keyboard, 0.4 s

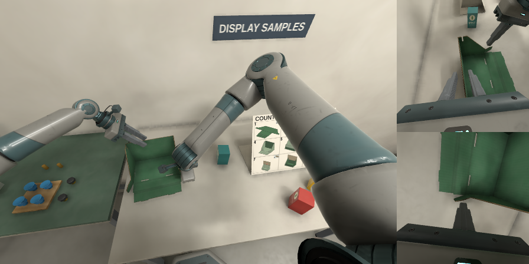R -58 630 366, -8 94 33, -21 -34 92, 0. L -263 534 474, 56 82 13, 23 0 -97, 34. Base. Head -11 45. Camera 682, 0 71 71, 100 0 0

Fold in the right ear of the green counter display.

R> f1 L> d28 f41 w6
